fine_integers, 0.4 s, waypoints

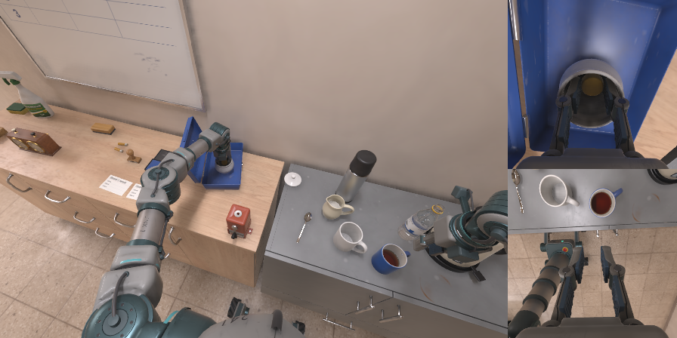R 386 -308 323, 14 0 -99, -1 -100 0, 23. L 680 364 51, 16 8 -98, 41 -91 0, 30. Base. Head 18 52. Camera 78 23 870, 58 19 -79, 31 -95 0
38588,-30824,32341,31321,-122,2203,2332,68031,36404,5089,-30200,-6535,-2638,3025,0,0,0,3159,9068

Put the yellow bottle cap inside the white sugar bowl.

38583,-30841,32337,31319,-121,2204,2332,68006,36429,4760,-30189,-6549,-2663,2449,0,0,0,3151,9069
